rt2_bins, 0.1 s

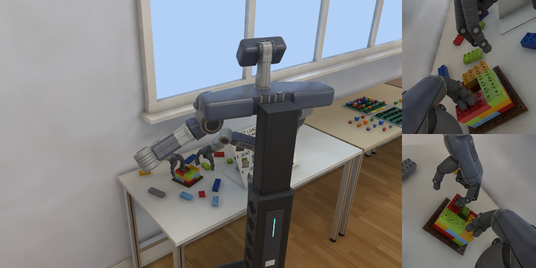R 329 154 906, 0 0 -100, 80 60 0, 80, tips 15 -1 125, 24 95 126, 7 94 126, -10 40 66, -21 39 59. L 389 292 857, 2 -3 -100, -63 78 -4, 50, tips 15 -13 124, 24 -78 125, 6 -79 124, -10 -40 66, -22 -39 60. Base. Camera -1215 610 1917, 86 -24 -46, -28 -96 -1

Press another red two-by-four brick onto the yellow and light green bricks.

0 115 128 127 128 128 138 99 128 128 128 128 128 128 128 127 128 128 128 128 128 128 128 130 130 136 129 129 130 108 128 128 128 128 128 128 128 128 128 128 128 128 128 128 128 128 128 128
